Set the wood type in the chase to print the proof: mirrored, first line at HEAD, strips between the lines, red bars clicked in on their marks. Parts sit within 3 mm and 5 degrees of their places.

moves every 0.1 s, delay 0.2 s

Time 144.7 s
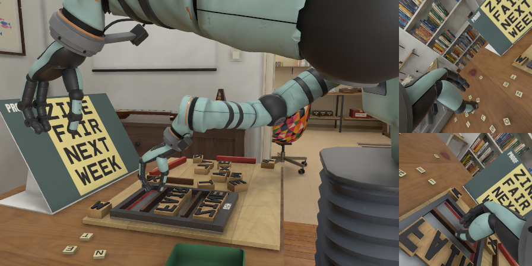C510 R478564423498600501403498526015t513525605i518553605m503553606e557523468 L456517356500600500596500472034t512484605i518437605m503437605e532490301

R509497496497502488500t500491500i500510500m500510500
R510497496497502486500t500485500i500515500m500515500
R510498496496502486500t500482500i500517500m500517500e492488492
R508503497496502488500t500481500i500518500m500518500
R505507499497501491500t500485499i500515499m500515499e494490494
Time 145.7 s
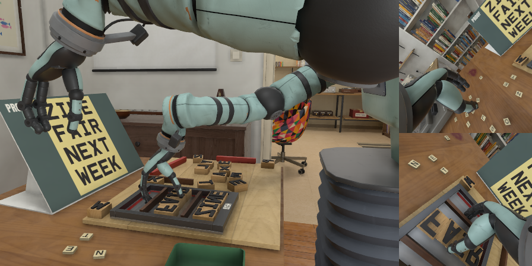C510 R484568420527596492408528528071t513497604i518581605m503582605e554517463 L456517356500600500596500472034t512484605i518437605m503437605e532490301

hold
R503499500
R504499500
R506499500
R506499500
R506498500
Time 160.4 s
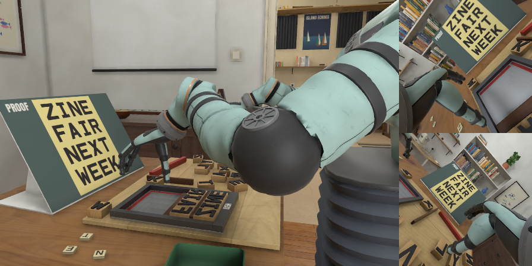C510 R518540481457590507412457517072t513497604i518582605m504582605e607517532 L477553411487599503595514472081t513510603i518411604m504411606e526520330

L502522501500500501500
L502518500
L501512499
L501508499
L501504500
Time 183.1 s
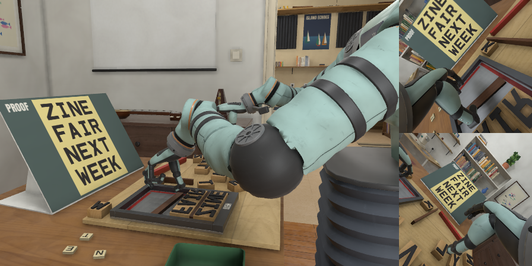C510 R518540481457590507412457517072t513497604i518582605m504582605e607517531 L484566423500600500593500463035t513493593i513428594m505463562e526526342

L496496501502496507500t500512511i500489511
L496496501503496508500t501514507i500489506
L496497501503496508500i501493501
L497497500502496507500t500505499i500495499
L499500500t499502499
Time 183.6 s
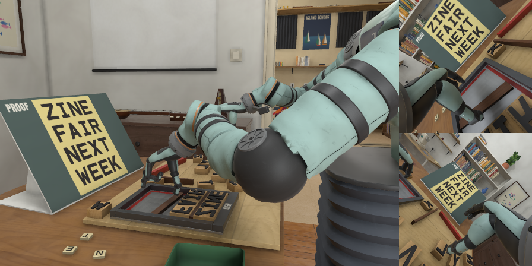C510 R518540481457590507411457517072t513497604i518582605m504582605e607517531 L482565424489599503594511468053t513505604i512416605m505463562e528527342

L500505500
L500507499
L501507499t500501500
L501507499e499499500
L501505499
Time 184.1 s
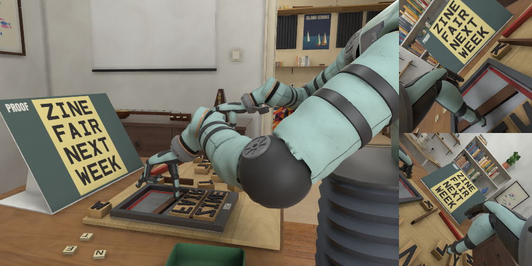C510 R518540481457590507411457517072t513497604i518582605m504582605e607517531 L480567424483598504594517472060t512510603i513411604m505463562e529529342

L500503499
L500502499
L500501499
L499500500
L498499500
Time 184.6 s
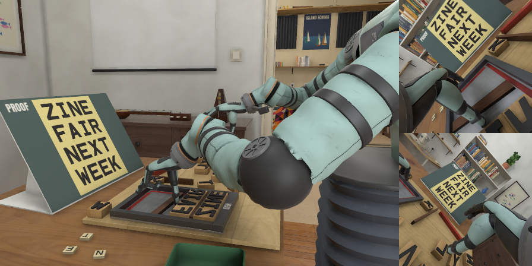C510 R518540481457590507412457517072t513497604i518582605m504582605e607517531 L480570424483598504594517472061t513511603i513411604m505463562e529529342

L497498501
L495498502
L495499502
L495499501
L495499500
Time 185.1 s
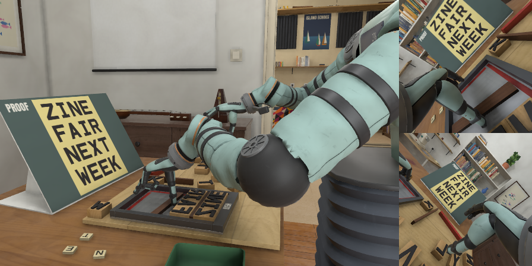C510 R518540481457590507412457517072t513497604i518582605m504582605e607517531 L478570425483598504594517472061t513511603i513411604m505463562e529529343

L496499500
L497498500
L500498499
L503497498
L504495497
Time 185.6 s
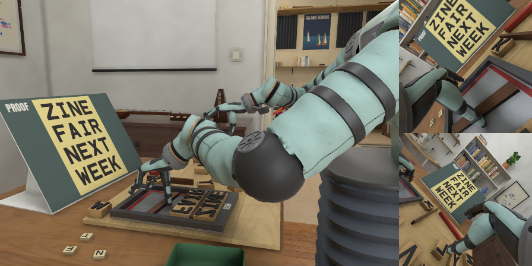C510 R518540481457590507412457517072t513497604i518582605m504582605e607517531 L476571425483598504594517472061t513511603i513411604m505463562e528528345

L503494496
L502496497
hold
hold
L501493499500500499500t500493501i500503501
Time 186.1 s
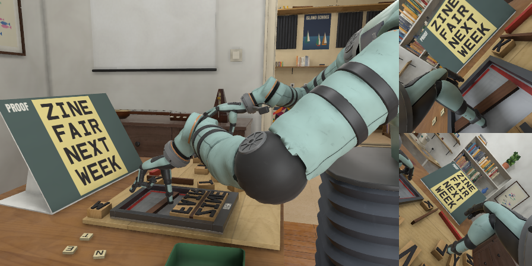C510 R518540481457590507412457517072t513497604i518582605m504582605e607517531 L477569424483598504594517472061t513511603i513411604m505463562e528528343

L502489498500501498500t500490499i500508501
L503491495499502497500t500486494i500511497
L504494491498503495500t500487488i500512492
L506497490498503495500t500489488i500512487
L506499490499503495500t500489491i500510489
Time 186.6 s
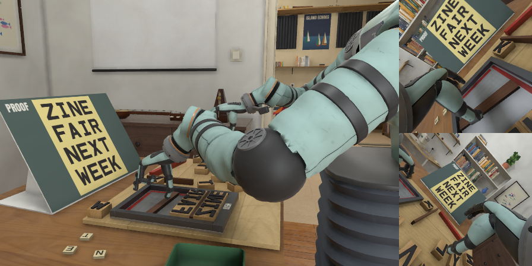C510 R518540481457590507412457517072t513497604i518582605m504582605e607517531 L478566423487599503594513470043t513498601i513421604m505463562e527527342

L506500489498503494500t501489496i501510494
L506501490498503494500t501491498i501509498
L504504493499503496500t500498499i500503499e497495495
L502508496499502497500t500501500i500501500
L500509498t500500501i500502500
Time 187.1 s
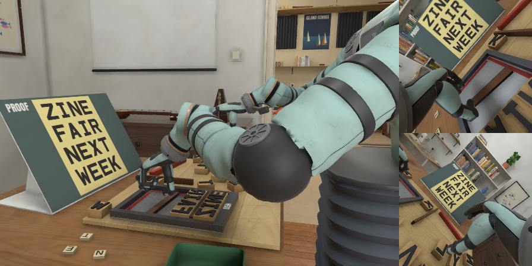C510 R518540481457590507411457517072t513497604i518582605m504582605e607517531 L481567417497600501593503464020t514483590i514438592m505463562e527525337

L500509500t500499500
L500508500t500501500i500501500
L501507500t500497499i500504499m500500499
L501504500t500499500i500501500m500501500
Lt500497499i500503499m500500499
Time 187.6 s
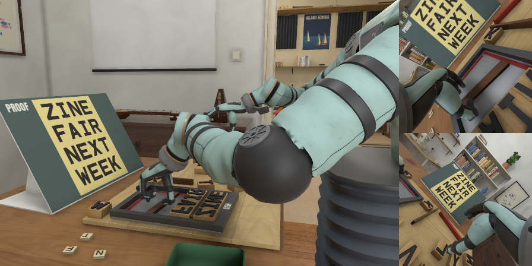C510 R518540481457590507412457517072t513497604i518582605m504582605e606517531 L481573417499600500593501463019t514483591i514439591m505463562e527525337

Lt500499500i500499500m500500501
hold
Li500499501
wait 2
L502499499
L502501499
L502502499
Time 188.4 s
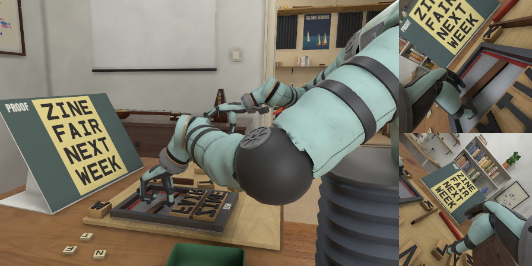C510 R518540481457590507411457517072t513497604i518582605m504582605e606517531 L481574417499600500593501463016t514481590i514440592m505463563e527526337

L502502499
L501502499
L500501500
L501500500
L501500499
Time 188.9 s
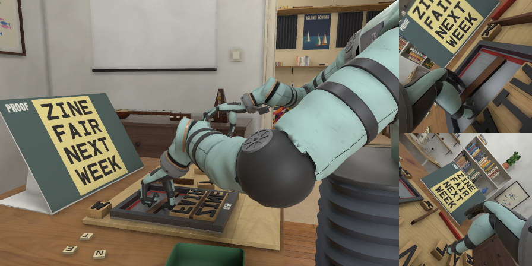C510 R518540481457590507411457517072t513497604i518582605m504582605e606517531 L481575417499600500593501463016t514481590i514440592m505463563e528527337

L501500499
L501500500
L501501500
L501502499
L501498499
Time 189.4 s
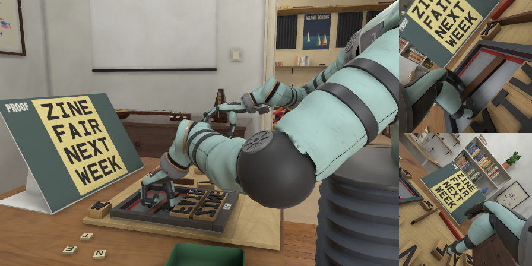C510 R518540481457590507412457517072t513497604i518582605m504582605e606517531 L481576417499600500593501463016t514481590i514441591m505463563e528527337

hold
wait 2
Li499499500
hold
Lt501495500i500505500
hold
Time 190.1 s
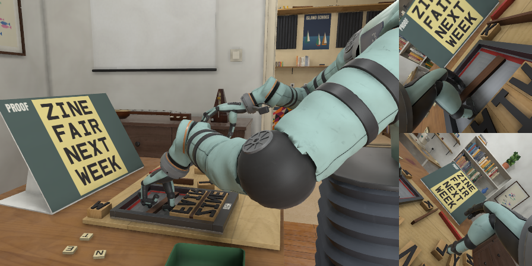C510 R518540481457590507412457517072t513497604i518582605m504582605e606517531 L481576417499600500593501463016t514481590i514440591m505463563e528527337

hold
Li501505500
Li500505500
Lt500499500
Lt500502500i500501500
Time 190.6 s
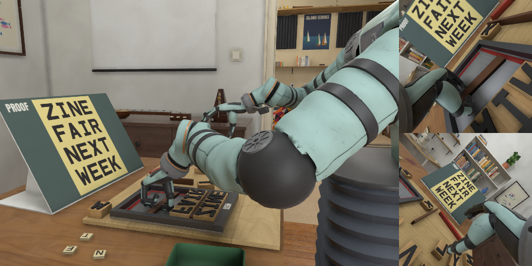C510 R518540481457590507411457517072t513497604i518582605m504582605e606517531 L481576417499600500593501463008t514476590i515446592m505463563e528527337

Lt500499499i500502499m500500498
L501500500t500497498i501503498m500500497
hold
Lt501495499i501504499m500500497
Lt500496499m500500497
L500500499
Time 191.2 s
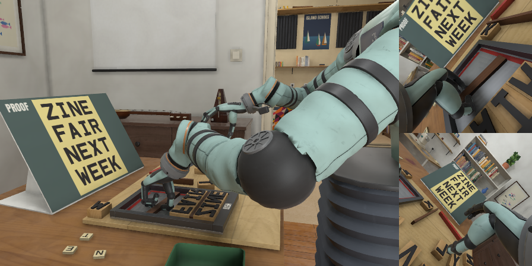C510 R518540481457590507412457517072t513497604i518582605m504582605e606517531 L481576417499600500593501463007t515475590i515448591m505463560e528527337

Li500505499m500500497
hold
L501499499
Lm500500498
L500500499
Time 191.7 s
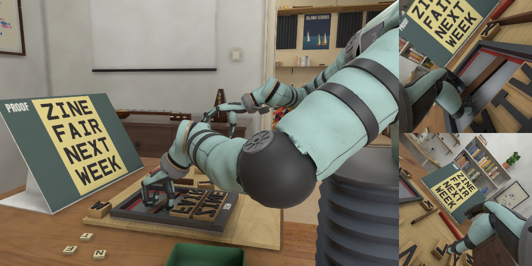C510 R518540481457590507412457517072t513497604i518582605m504582605e606517531 L481576417499600500593501463007t514475590i515449592m505463556e528527338

hold
Li501504498m500499498
hold
L500497499
L501494499
L501491499
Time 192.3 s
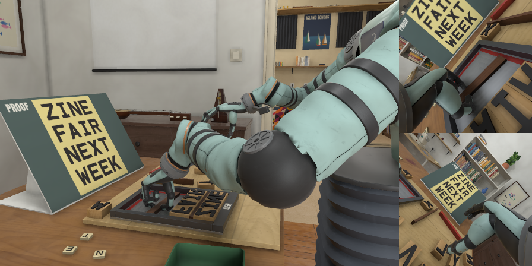C510 R518540481457590507412457517072t513497604i518582605m504582605e606517531 L481576417499600500593501463007t514475590i515449591m505462553e528527338

L501490500
L501489500
L500489499
L500491499
hold
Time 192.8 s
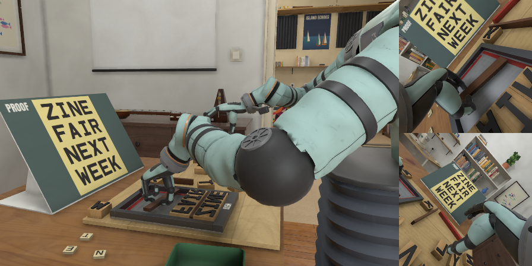C510 R518540481457590507412457517072t513497604i518582605m504582605e606517531 L481572417499600500593501463007t514475590i515449592m505462553e528526337

hold
hold
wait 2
Rt500506500i500493500m500495500 L501493499
Rt500512500i500488500m500489500 L501487499500500499500
Rt500513500i500487500m500488500 L501483500499500497500
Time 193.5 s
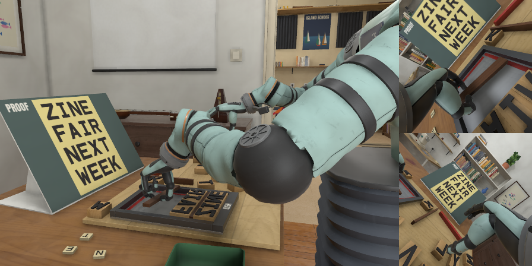C510 R518540481457590507411457517072t513497604i518581605m504581605e606517531 L481570417499600500593501463007t514475590i515449592m505462553e527525337

Rt500512500i500487500m500488500 L501483501497499494500
Rt500511500i500494500m500489500 L502485502496498490500
Rt500504500i500495500m500495500 L503487503496497488500
Rt500503500i500497500m500495500 L505489503495497488500
R501498498t500499500i500500501m499500500 L507489504495498488500
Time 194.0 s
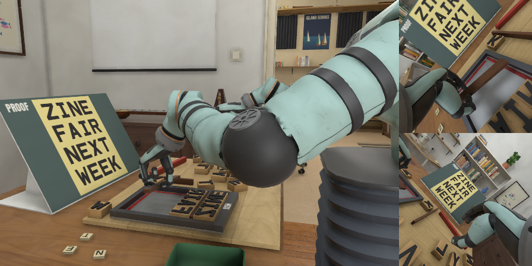C510 R518540481457590507412457517038t513514604i518565605m504565605e606517531 L482562417511599495593488465007t514475590i515449592m505462553e524521339

R499498491500500501500t500504500i500498500m500498500 L507490504496498488500
R496499482500500502500t500501500m500499500 L507491504496497488500
R494499475501500503500t500502500 L508492503496497488500
R493499472501501504500t500506499i500495499m500497499 L508493503496497488500
R493498471501501504500t500501500i500499500m499500500e481519478 L508493504496498488500
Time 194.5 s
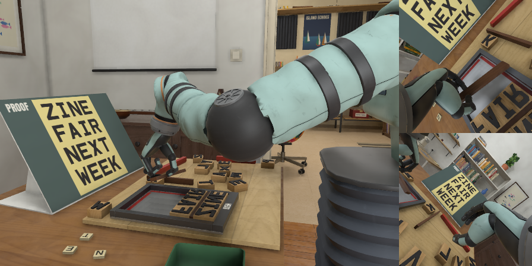C510 R516540476455589508412455517033t513516605i517562605m504562605e604521529 L486558420534593488589464472007t514475590i515449592m505462553e519516347

R494497471501500504500i500501500m500501500 L508493504496498488500
R494498471501500504500m500501501 L508493504497497487500
R493499472501500504500 L509492504497497487500
R492498470500500504500e481511477 L509493504497497488500t501496499
R492498469500500504500 L508494504497498488500
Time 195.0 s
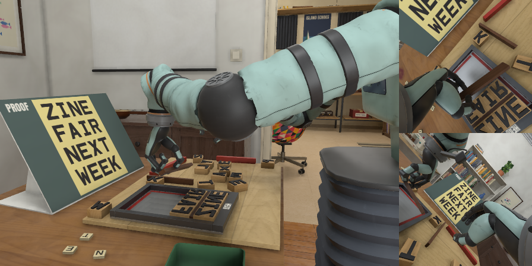C510 R512540460449586510416448517032t513518604i517562605m503562605e594532516 L491554422556581484579442479007t514475590i515449592m505462553e517510355

R492498469501500504500 L508494504497498488500
R493498470501500504500e484506475 L508493504497497488500
R495498473500500503500 L509493504497497488500
R495498477 L508494504498498489500
R496499482 L505496503499499493500
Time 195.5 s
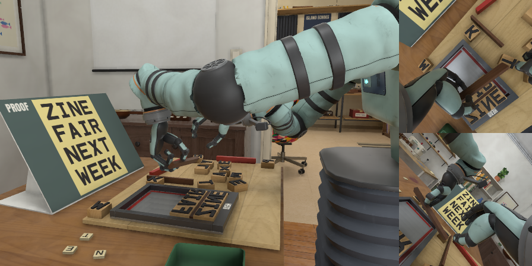C510 R507540444443582511420442517032t513517604i517562605m503562606e584538501 L496551425575564483563424487007t515475590i515449592m505462553e515506363

R498499487
R500498492 L502498499
hold
hold
hold
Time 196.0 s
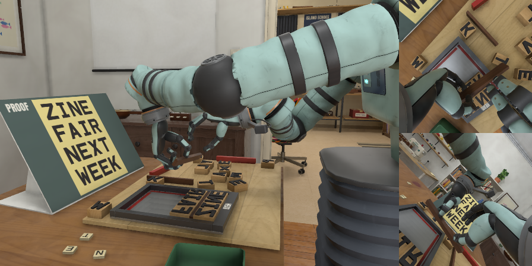C510 R505540436443581511420442517032t513517604i517562605m503562606e581540493 L498549425580558483557418489007t515475590i515449592m505462553e515504366

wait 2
R501501500498503501500
R501504500496506501500e502505493
R501507499496508501500
R500508499496508501500
R499508500496506501500
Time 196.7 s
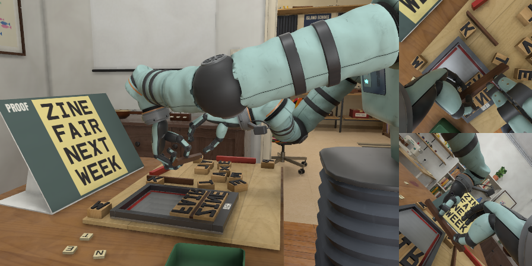C510 R505541436443581511422442522032t513517604i517562605m503562606e581541491 L498549425580558483557418489007t515475590i515449592m505462553e515504366

R498509500496505501500
R497508500
R496507501
R496505502
R497503501
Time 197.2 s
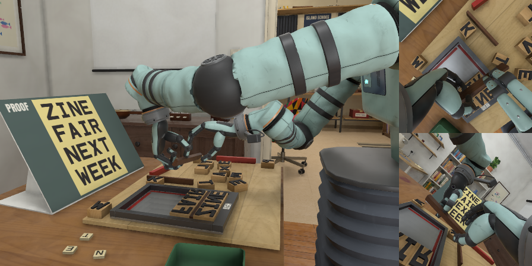C510 R503546436443581511426443534032t513517604i517562605m503562606e584544486 L498549425580558483557418489007t515475590i515449592m505462553e515504366

hold
hold
hold
Rt500505500i500496500m500494499
hold
Rt500505500i500496500m500494500
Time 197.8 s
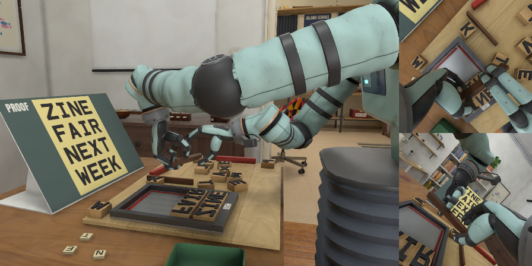C510 R502548437443581512426443534032t513517604i517562605m503561606e583544487 L498549425580558483557418489007t515475590i515449592m505462553e515504366

Rt500505500i500496500m500495500
Rt500504500i500496500m500495500
Rt500504500i500496500m500495500
Rt500504500i500496500m500495500
Rt500504500i500496500m500495500
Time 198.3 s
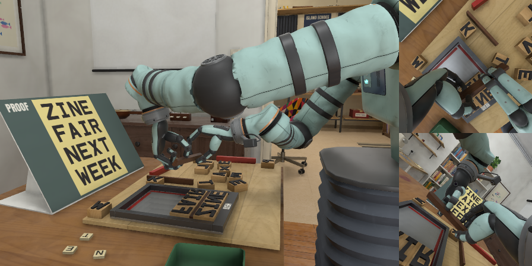C510 R502548437443581512426443534017t513525605i517556605m503552605e583544487 L498549425580558483557418489007t515475590i515449592m505462553e515504366

Rt500504500i500496500m500495500
Rt500505500i500496500m500495500
Rt500505500i500496500m500495500
Rt500500499i500496500m500500499
Rt500499499i500496500m500500499
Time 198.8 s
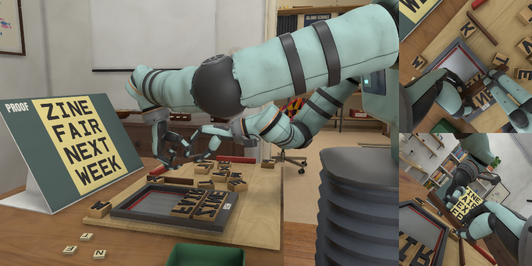C510 R502548437443581512426443534007t513529605i517550605m503546606e583544487 L498549425580558483557418489007t515475590i515449592m505462553e515504366

Ri500495500
Rt500505499i500499499m500497499
Rt500510498i500498499m500496499
Rt501515496i500496497m500495498
Rt501515495i500493497
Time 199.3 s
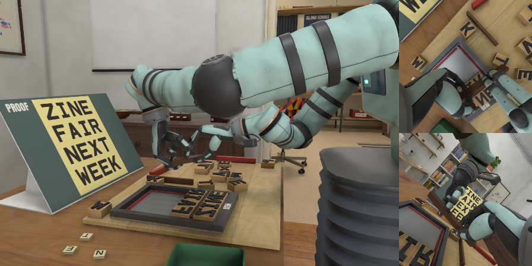C510 R502548437443581512426443534005t513528604i518547605m503546605e583544487 L498549425580558483557418489007t515475590i515449592m505462553e515504366

Rm501494497
Ri499492497
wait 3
Lt500498499i500502499
Lt499500500i500501500
Lt500501500i500499500
Lt500502500i500498500
Lt500503500i500498499
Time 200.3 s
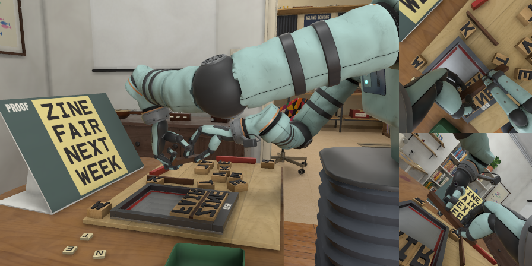C510 R502548437443581512426443534003t513531604i517547605m504546605e583544487 L498549425580558483557418489007t515475590i515448592m505462553e515504366

Lt500503500i500497500
Lt499508501i499491500m500501503
Lt497511501i498487500m500500505
Lt498509501m500500506
Lt499505500i499494500m500500505
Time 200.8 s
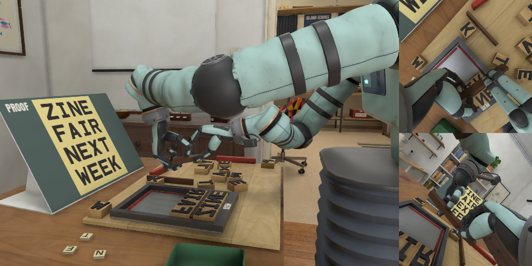C510 R502548437443581512426443534003t513531604i517547605m504546605e583544487 L498549425580558483557418489014t515480591i515444592m505462553e515504366

Lm500501504
Lm500501503
Lt500500499m500500502
hold
Lm500500501
hold
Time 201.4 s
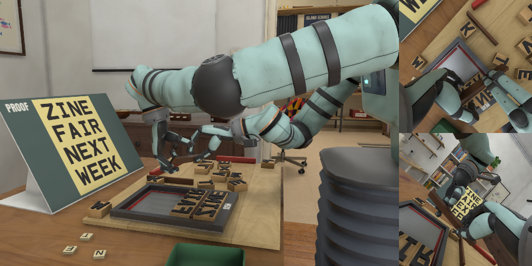C510 R502548437443581512426443534003t513531604i517547605m504546605e583544487 L498549425580558483557418489027t513488591i513433592m505463562e515504366

hold
L495495498
L488491496
L483487491
Ri500493497m500493496 L480484485500500501500
L482482475501501506500
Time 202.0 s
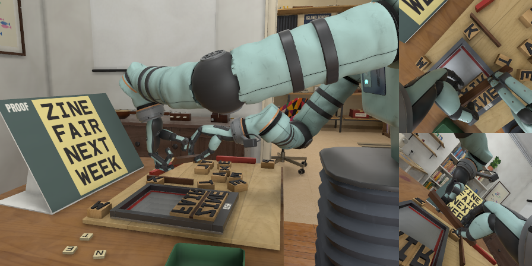C510 R502548437443581512426443534003t513531604i517547605m504546605e583544487 L494547424580557483556418489027t513488590i513433592m505463562e514502367

L484480466502502512500
L485480460503501515500
R500498499500500499500 L485481459504501516500e502501455
R497500497499499496500 L484482461504502516500
R493502495498498492500 L482483462503502516500
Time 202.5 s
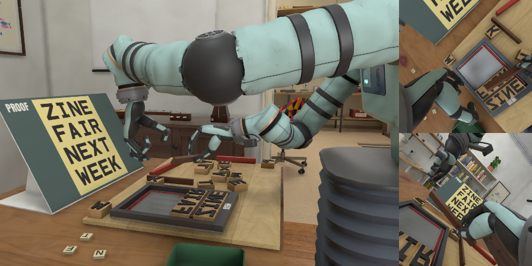C510 R502548437443581511425443534003t513531604i518547605m503545605e583544487 L483538407567572485571431485027t513488590i513433592m505463562e512497352

R491503494498497489500e487494494 L482483462503502516500
R491502494498497489500 L482483462504502516500
R491502494498497489500 L482483462504502516500e512507469
R490502493498496488500 L483483462503502516500
R490503494498496488500 L484484463503501515500
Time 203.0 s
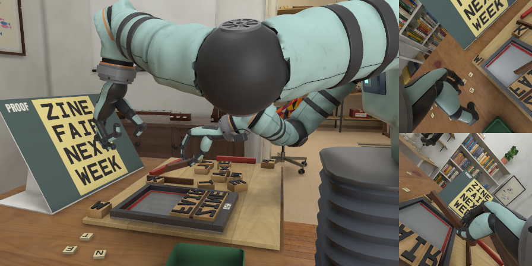C510 R497551434458590507415458532003t514531604i518547605m503545605e579541484 L471530386540591490588458478027t513488590i513433592m505463562e516498329

R491503494498497489500 L485485464504501515500
R491503495499497489500e486489492 L487487468504501514500
R492504494499496488500 L488488472503501512500
R493506495499496488500 L489490476502501510500
R495507495499497489500 L491492480502501508500
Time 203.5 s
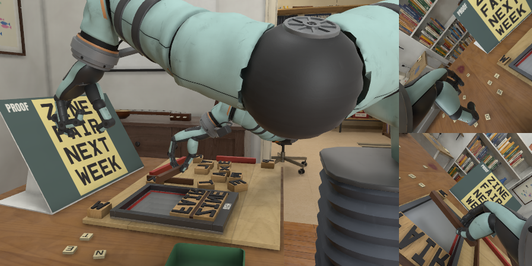C510 R492554429479598502406479527003t514531604i518547605m503545605e572537478 L461523366513599496595486473027t513488590i513433592m505463562e525501313

R496508496499497490500 L494494484502501507500e508507493
R499510497499497492500 L497494488501500505500
R501509498500499496500 L499496494500500503500
R502507499500500499500
R501503500
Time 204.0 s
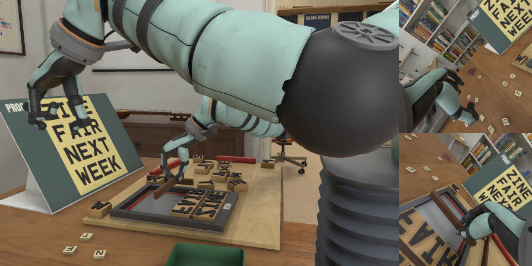C510 R490560427498600500402498522003t514531604i518547605m503545605e567533474 L456520356500600500596500472027t513488590i513433592m505463562e531503306

R501500500
hold
hold
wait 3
R502498502 L502498502
L502498503
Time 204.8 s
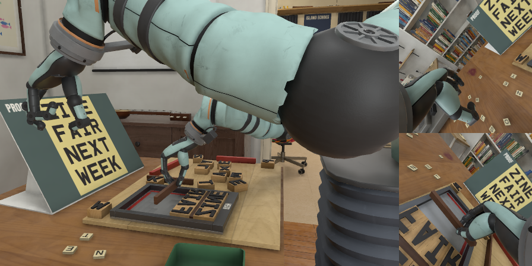C510 R490562426499600500402499522003t514531604i518547605m503545605e567534473 L456520356500600499596500472027t513488590i513433592m505463562e531503306

hold
hold
hold
R501501501500499500500
R500503502500497500500
R500506503499496500500
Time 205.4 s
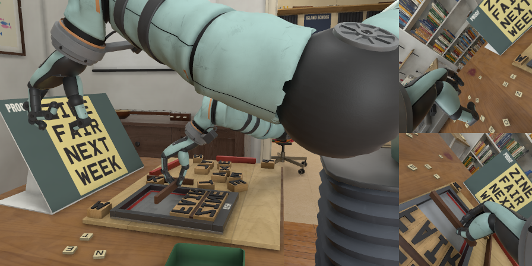C510 R490562426499600500402499521003t514531604i518547605m503545605e567534473 L456520357500600499596500472027t513488590i513433592m505463562e531503306

R500508503499496500500
R501509502
R501508501499499501500
R501507501
R501506501
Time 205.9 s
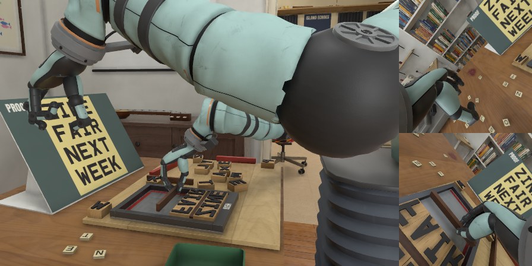C510 R490567427499600499401499516003t514531604i518547605m503545605e568534476 L456520357500600499596500472027t513488590i513433592m505463562e531503306

R501504500
R501502499e497497500
R501501499t499513495
R501500500
R501500500
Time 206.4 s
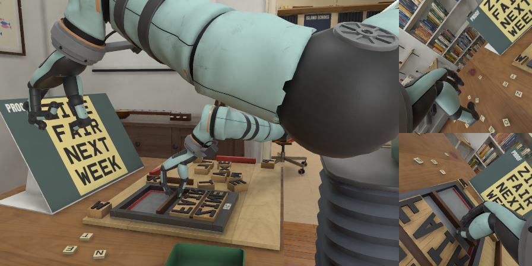C510 R490570427498600499401498516003t514530604i518547605m503545605e568534476 L456520357499600499596500472027t513488590i513433592m505463562e531503306

hold
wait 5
Rt500507498i500497499m500497499
Rt500500501i500499500m500499500
Rt500499500i500501500m500501500
Rt500499500i500502500m500502500
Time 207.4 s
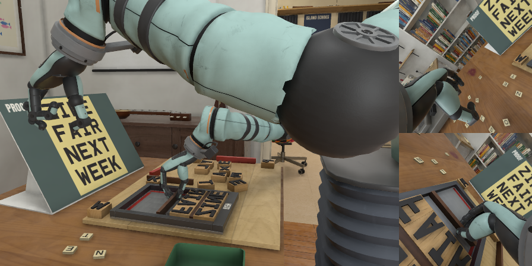C510 R490570427498600499401498516003t513530604i518547605m503545605e568534476 L456520357500600499596500472027t513488590i513433592m505463562e531503306

Rt500499499i500503500m500503500
Rt500498500i500503500m500503500
Rt500497500i500503500m500503500
Rt500498500m500504500
Rm500504500
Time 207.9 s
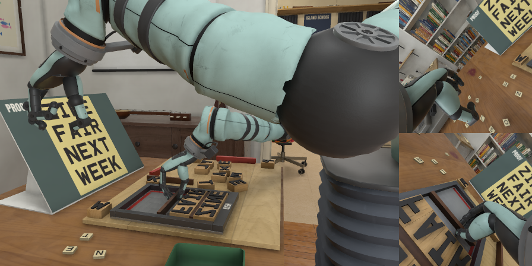C510 R490570427498600499401498516009t513528605i518550605m503548605e568534476 L456520357500600499596500472027t513488590i513433592m505463562e531503306

Ri500501500
Rt499500500
hold
hold
R501495500
R501492500
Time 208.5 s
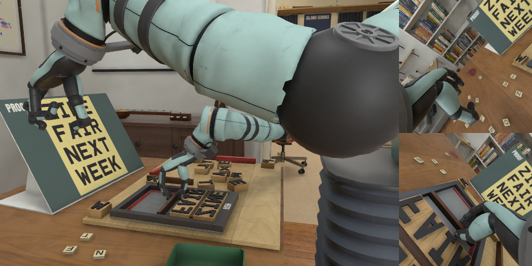C510 R490570427498600499401498516014t513526605i518552605m503553605e568534476 L456520357500600499596500472027t513488590i513433592m505463562e531503306

R502489500
R502488501
R501491501
hold
hold
